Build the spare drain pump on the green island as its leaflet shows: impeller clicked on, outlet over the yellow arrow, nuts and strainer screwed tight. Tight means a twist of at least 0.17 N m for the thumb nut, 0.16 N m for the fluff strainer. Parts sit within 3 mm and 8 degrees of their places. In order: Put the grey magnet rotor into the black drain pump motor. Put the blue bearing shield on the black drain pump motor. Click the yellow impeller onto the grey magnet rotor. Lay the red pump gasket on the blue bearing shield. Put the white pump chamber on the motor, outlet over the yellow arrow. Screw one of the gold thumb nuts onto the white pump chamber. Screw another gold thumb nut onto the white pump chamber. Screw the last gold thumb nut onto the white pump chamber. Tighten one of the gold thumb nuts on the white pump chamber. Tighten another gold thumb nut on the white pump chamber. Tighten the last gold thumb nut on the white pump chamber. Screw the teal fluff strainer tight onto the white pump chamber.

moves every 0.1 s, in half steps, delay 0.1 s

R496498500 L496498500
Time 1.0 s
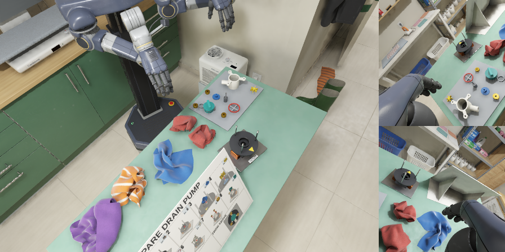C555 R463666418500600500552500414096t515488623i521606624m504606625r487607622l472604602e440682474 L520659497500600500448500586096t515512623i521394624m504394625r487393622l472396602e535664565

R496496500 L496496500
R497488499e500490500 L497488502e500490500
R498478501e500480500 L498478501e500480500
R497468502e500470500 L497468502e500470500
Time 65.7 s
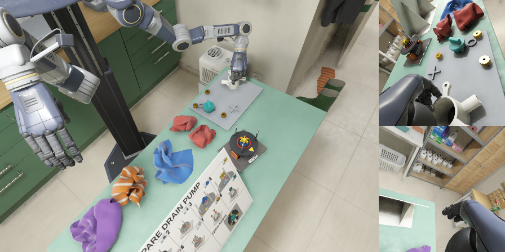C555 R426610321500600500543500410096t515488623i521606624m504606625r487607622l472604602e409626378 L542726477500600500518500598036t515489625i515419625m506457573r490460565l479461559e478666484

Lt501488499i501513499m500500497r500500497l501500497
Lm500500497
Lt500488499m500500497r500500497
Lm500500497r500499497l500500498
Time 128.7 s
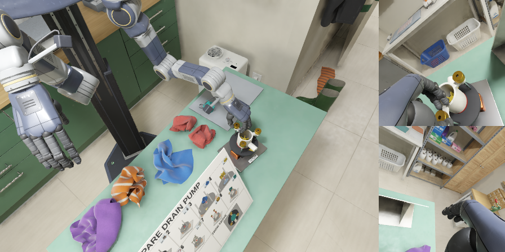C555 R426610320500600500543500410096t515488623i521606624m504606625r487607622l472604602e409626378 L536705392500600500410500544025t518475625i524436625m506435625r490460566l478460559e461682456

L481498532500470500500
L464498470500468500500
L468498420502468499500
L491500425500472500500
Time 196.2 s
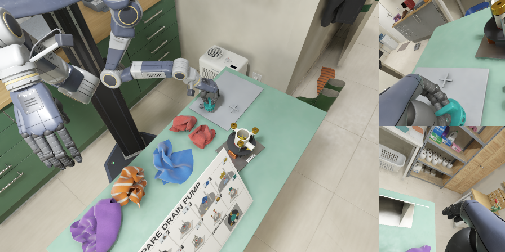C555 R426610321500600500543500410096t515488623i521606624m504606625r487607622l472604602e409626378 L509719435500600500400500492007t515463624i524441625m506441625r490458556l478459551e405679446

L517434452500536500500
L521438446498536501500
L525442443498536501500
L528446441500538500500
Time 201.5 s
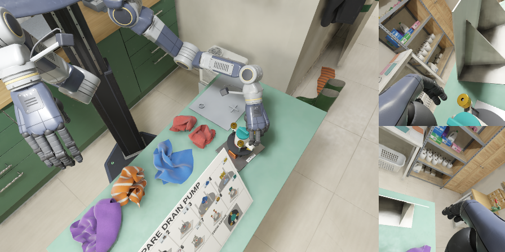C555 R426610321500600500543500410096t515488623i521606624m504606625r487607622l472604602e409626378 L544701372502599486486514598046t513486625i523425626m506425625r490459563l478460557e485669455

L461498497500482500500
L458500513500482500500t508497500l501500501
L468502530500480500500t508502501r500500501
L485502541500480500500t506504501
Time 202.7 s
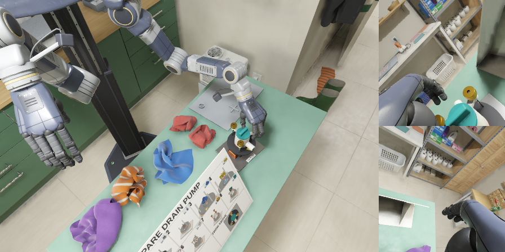C555 R426610321500600500543500410096t515488623i521606624m504606625r487607622l472604602e409626378 L546702380507599489447513584047t518487625i523425626m506425625r490460566l478461560e475676458

L499498466499482498500t497494499
L484498467499482498500t499493499
L472498474498482501500t501493499
L461498486498482501500t504494500
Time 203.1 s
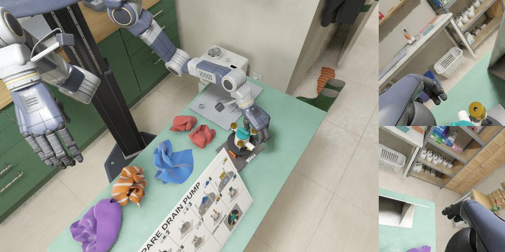C555 R426610321500600500543500410096t515488623i521606624m504606625r487607622l472604602e409626378 L548702373510599490435514575045t510485624i523425626m506425625r490460566l478461560e476675454

L456500502500482500500t506497500
L457502517502482499500t507501501
L468504530500480500500t506505501e468516511
L482504540500480500500t504506501
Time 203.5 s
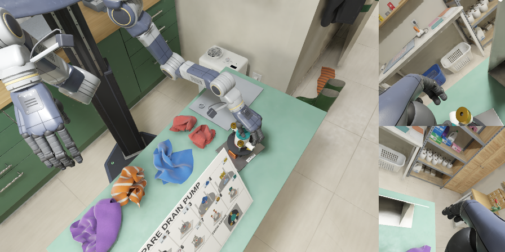C555 R426610321500600500543500410096t515488623i521606624m504606625r487607622l472604602e409626378 L541702373511599491426514565035t514475623i523425626m506425625r490460566l478461560e469679453

L498502543501482502500t501507501
L514500540501482502500t499506501
L527500529502482499500t497506501
L527500516503484501500t496497500i500505500m501503500
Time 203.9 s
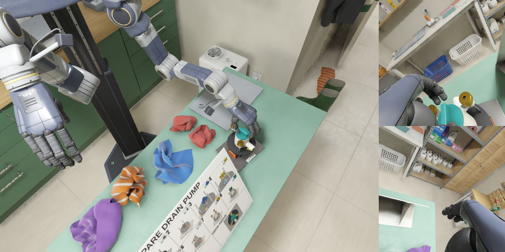C555 R426610321500600500543500410096t515488623i521606624m504606625r487607622l472604602e409626378 L541703381511599492417514554040t520480624i523425626m506425625r490460566l478461560e464681455

L497502499508490512500t496499500m501504501
L470504487512496523500i500506500
L471504489508500518500m500504501
L483504495t499498500i500501500m500502500
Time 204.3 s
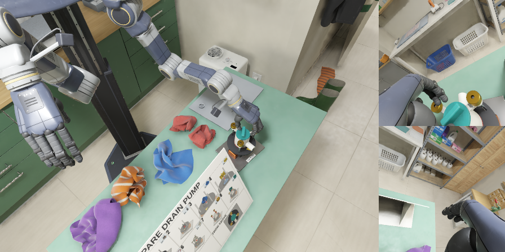C555 R426610321500600500543500410096t515488623i521606624m504606625r487607622l472604602e409626378 L541703382503600499412503547038t516481625i523430626m507427626r490460566l478461560e469679452

Lt500493499i500502499m500502499r500500499l501500499
Lt499495500i500501500m500502500r501500500l501500500
Lt500496499i500502499m500503499
L498498501t500493499i500504500m500505499r500500499l500499499
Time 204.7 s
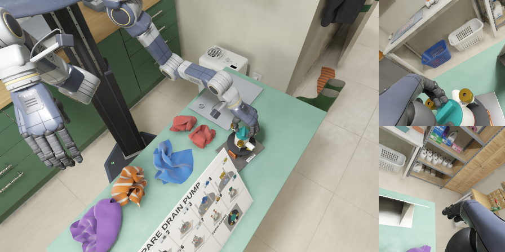C555 R426610321500600500543500410096t515488623i521606624m504606625r487607622l472604602e409626378 L539704381500600500412500547030t515477624i523432625m507430625r490460566l479461559e470679452

L498498501500492500500t500495500m500505500r499500500l500499500
L498498501500478500500
L498500501500468500500t500497501i500502501m500503501r500500501l500500501
L498500501500466500500t500498499i500501500m500501499
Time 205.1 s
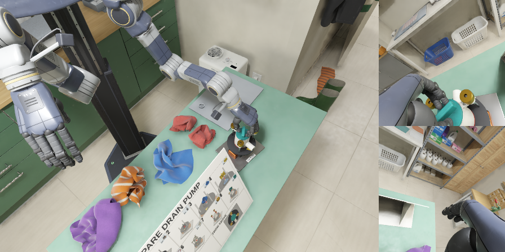C555 R426610321500600500543500410096t515488623i521606624m504606625r487607622l472604602e409626378 L539704381500600500407500537021t515472624i523436625m507436625r490460566l479460559e470679450

L498498501502474499500t501488497i500506499m499506498r500500498l500500499
Lt500499500i500501500m500501500r500501500l501500500
Lr500501500
L499498503499500498500t499503501r500500501l500500501
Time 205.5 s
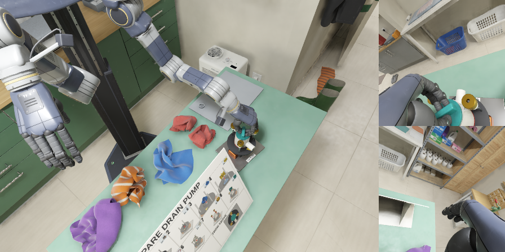C555 R426610321500600500543500410096t515488623i521606624m504606625r487607622l472604602e409626378 L539704381500600501403500522011t516466623i523440625m506440624r490460565l479461559e470678448

Lt500502500i500505500m500504500
L496498501m500505500
Lt500501500i500506500m500505500
Li500506500m500505500
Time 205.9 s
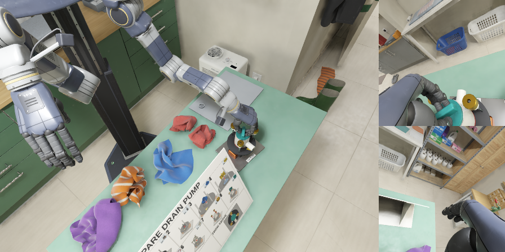C555 R426610321500600500543500410096t515488623i521606624m504606625r487607622l472604602e409626378 L540704381501600500403500522013t515469624i524442626m506441625r490460566l478461560e470678448

Lt500497499i500502499m500501499
Lt501487497i499506497m499505497r500500498l501500498
Lt502477492i497511495m499510494r500500497l501500497
Lt503472488i497515493m499514493
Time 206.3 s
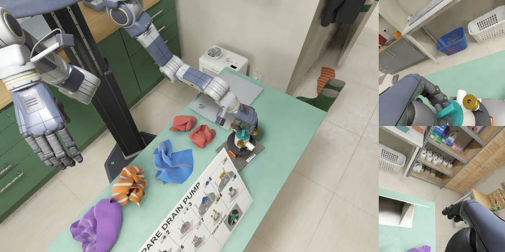C555 R426610321500600500543500410096t515488623i521606624m504606625r487607622l472604602e409626378 L540704381501600500403500522008t515467624i524444625m506443625r490460565l479461559e470678448

L496496501500508500500r500500497l501500497
L496496501500524500500t503473489i497516493m499514493r500500497
L496498499500534500500l500500498
L496498499498536501500r500500497l500500498e506498517
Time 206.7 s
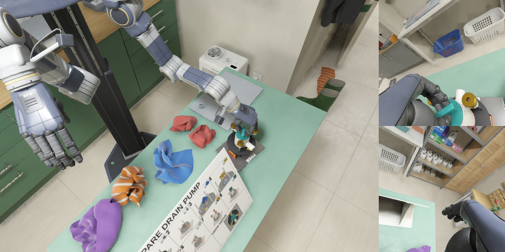C555 R426610321500600500543500410096t515488623i521606624m504606625r487607622l472604602e409626378 L540704381500600501405500531006t515465623i525444625m507444625r490460562l479461556e469679449

L496498501498536501500t503473488l500500498
L496498499500536500500
L496498499500536500500r500499498l500499498
L496498499500536500500
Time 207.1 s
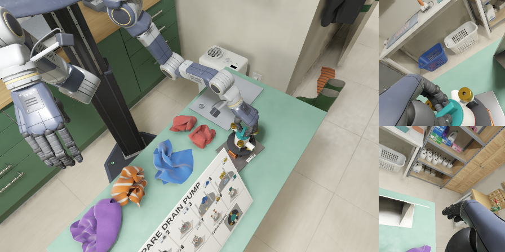C555 R426610321500600500543500410096t515488623i521606624m504606625r487607622l472604602e409626378 L540704381500600500417500555006t517465624i524444625m507445624r490460559l479460554e470678453

L494498500500536500500
L494498500500536500500t500473488i496517493m498511495r500499498l500499499
L494498500500536500500
L494498500500538500500
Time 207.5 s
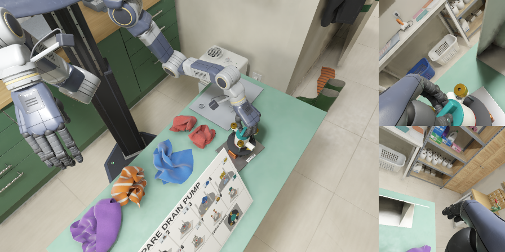C555 R426610321500600500543500410096t515488623i521606624m504606625r487607622l472604602e409626378 L540704381500600500435500576006t519465624i524442626m506447624r490459557l478459552e472677455

L494498500500538500500t498473488i497519492m500509495r499498499l500499499
L494498500500538500500
L492498501501538502500t496473488m501507496
L492498501501536502500t495472488i496518493e529480505
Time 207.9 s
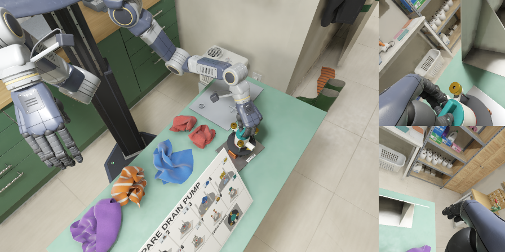C555 R426610321500600500543500410096t515488623i521606624m504606625r487607622l472604602e409626378 L540704381501600500459501591006t520466624i524442626m505449624r490457556l478458551e476675456

L492498501501528502500
L491498503500516500500t494472487i496519492m499506496
Lt493473488i497521491
L492498501501502502500t492473488i497519492
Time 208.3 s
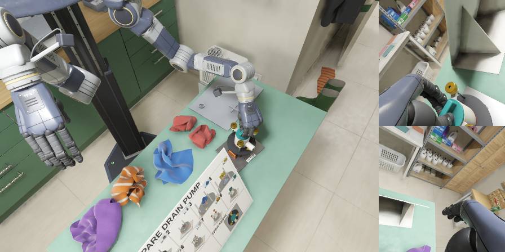C555 R426610321500600500543500410096t515488623i521606624m504606625r487607622l472604602e409626378 L540704381501600500477501597006t521465624i523441626m507448624r490457556l478458551e480672457

hold
Lt490472487i494518493m500503499
Lt495486495i500509497m500502499
L492500501501498502500t502501500i503501500m500501500
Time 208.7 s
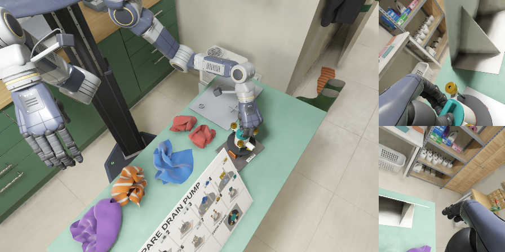C555 R426610321500600500543500410096t515488623i521606624m504606625r487607622l472604602e409626378 L540704381501600499477501597006t520465624i523441626m506449623r490457556l478458551e480672457

L492500501501496502500t502503500i503499500m500499499
L492498501503492501500t501503500i502497500m500498500
L490498501503490501500t500504500i501497500m500496500
L492494503500488500500t498509500i500490499m500487501r500501502l500501501
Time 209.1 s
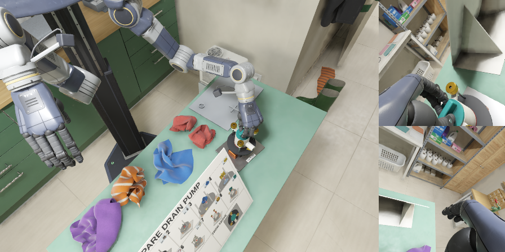C555 R426610321500600500543500410096t515488623i521606624m504606625r487607622l472604602e409626378 L540704381500600500473500596011t522468624i526438627m506447623r490457556l478458551e480673457

L497486503500488500500t496516500i499482498m500478501r500502506l501502505
L499476503500490500500t495512500i498484498m500478501r500501505l501503505
L495464504500492500500t495501500i498498499m500493501r500501503l500501504
L490454508500492500500t497504500i499498500m500493501r501502503l500500502
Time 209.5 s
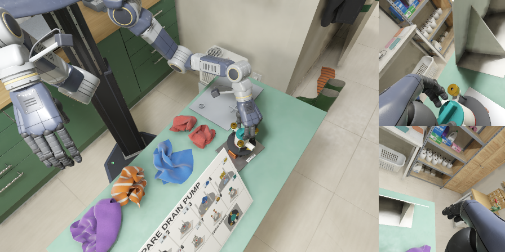C555 R426610321500600500543500410096t515488623i521606624m504606625r487607622l472604602e409626378 L539701381500600500466500594042t519481624i525422625m506427624r490459560l478460555e479673457

L479452514500486500500t498507500i499496500m500493500r501502504l500500502
L464458523500480500500t499517500i500485500m500484500
L452466534500474500500t499522500i500480500m500479500r500500502l501500502
L444472539502468499500t500521500i500477499m500477500r499499502l501501502
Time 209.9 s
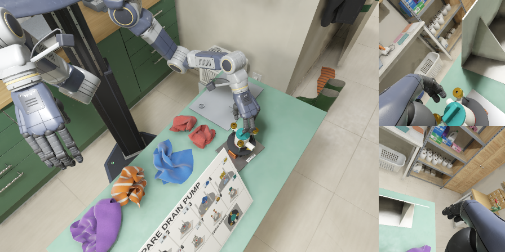C555 R426610321500600500543500410096t515488623i521606624m504606625r487607622l472604602e409626378 L535692384500600500456501590056t515488624i524417625m506417625r491461564l478460557e477675458

L438476541502466499500t500517499
L439478543501464502500
L442480541501466502500
L447482537503470501500m500499500e459514504
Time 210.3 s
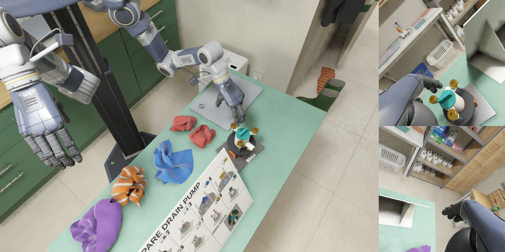C555 R426610321500600500543500410096t515488623i521606624m504606625r487607622l472604602e409626378 L522686393500600499434501575096t515511623i524394624m506395625r490460566l479461559e464681459

L457484530503476501500e472510504
L471488519500484500500e483506500
L482494510500492500500
L491498505
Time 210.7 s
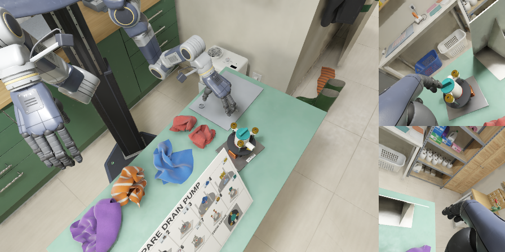C555 R426610321500600500543500410096t515488623i521606624m504606625r487607622l472604602e409626378 L514683399501600499421501561096t515512623i524394624m506394625r490460566l479461559e456684460

hold
hold
hold
hold
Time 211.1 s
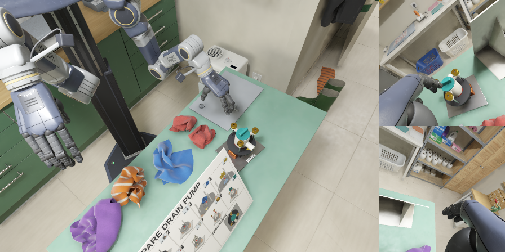C555 R426610321500600500543500410096t515488623i521606624m504606625r487607622l472604602e409626378 L513683400500600500420500560096t515512623i524394624m506394625r490460566l479461559e455684460

hold
hold
hold
hold
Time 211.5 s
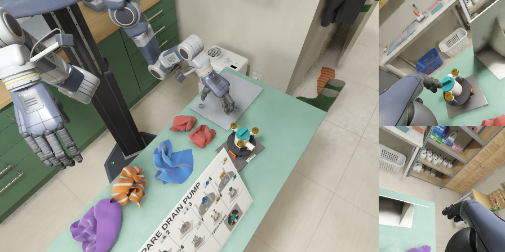C555 R426610321500600500543500410096t515488623i521606624m504606625r487607622l472604602e409626378 L513683400500600500420500560096t515512623i524394624m506394625r490460566l479461559e455684460

hold
hold
hold
hold
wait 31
done
